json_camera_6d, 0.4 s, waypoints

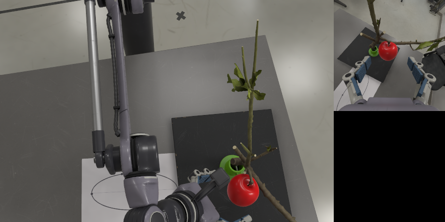R 122 170 702, 65 2 76, 52 72 -46, 94. Camera 998, 0 -30 -95
{"arm": {"position": [0.122, 0.170, 0.702], "rotation": [0.554, -0.697, -0.455, 0.521, 0.716, -0.464], "gripper": 0.094}}

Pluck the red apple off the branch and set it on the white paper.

{"arm": {"position": [0.162, 0.166, 0.754], "rotation": [0.554, -0.697, -0.454, 0.521, 0.717, -0.464], "gripper": 0.094}}
